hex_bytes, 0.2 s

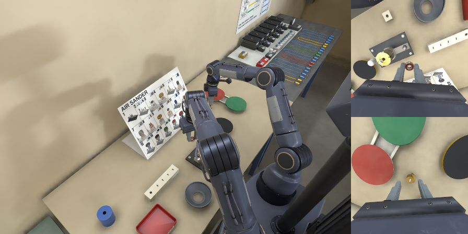R 198 907 1016, 0 100 0, 2 0 -100, 46. L 68 796 645, 0 100 0, -93 0 -37, 24. Base. Camera 969, -1 72 70, 100 1 0

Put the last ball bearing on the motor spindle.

8037FC8038008008009487DF5F97357F78027FEE18800800800
